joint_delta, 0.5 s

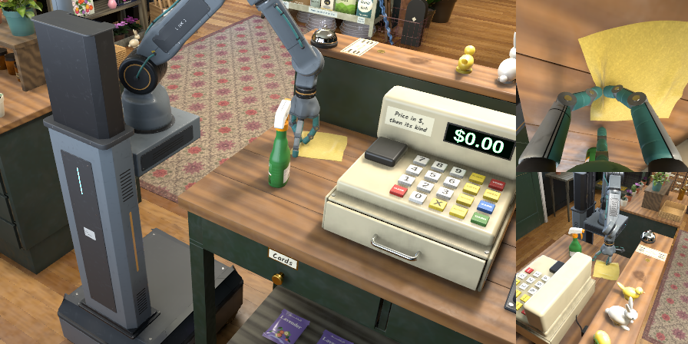R joints 65 37 107 -11 42 28, 266 -434 16, 0 0 -100, -23 -97 0, 55, tips 0 -8 147, 9 6 147, -76 44 144. Torso joints 501. Camera -1005 -1077 826, 71 44 -55, 55 -84 3

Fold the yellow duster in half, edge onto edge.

R501502418473596467485t500502498i496498498m500500500
